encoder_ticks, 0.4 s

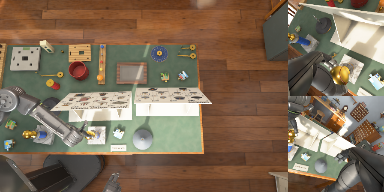R joints 107 93 -81 129 95 -75 17, 400 -326 1197, 0 0 -100, 93 36 0, 72, tips 13 -4 105, 20 81 106, 6 82 105, -8 34 55, -18 33 50. L joints 105 6 -113 97 105 -73 -162, 438 -61 1021, 21 -49 -85, 33 -78 53, 44, tips 14 -11 105, 20 -67 105, 5 -67 105, -9 -36 47, -18 -35 42. Torso joints 796. Base. Camera 651 -281 2115, 14 14 -98, 70 -71 0
3269,3103,1122,3511,3129,1197,2245,72,13,-4,105,20,81,106,6,82,105,-8,34,55,-18,33,50,3244,2116,768,3155,3241,1221,205,44,14,-11,105,20,-67,105,5,-67,105,-9,-36,47,-18,-35,42,796,0,0,2048

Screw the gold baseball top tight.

3268,3103,1121,3512,3128,1198,2245,72,12,-3,105,20,81,106,6,81,105,-8,34,55,-18,33,50,3261,2076,747,3126,3310,1272,726,52,14,-5,105,20,-73,105,5,-72,105,-9,-36,48,-18,-34,44,797,0,0,2048
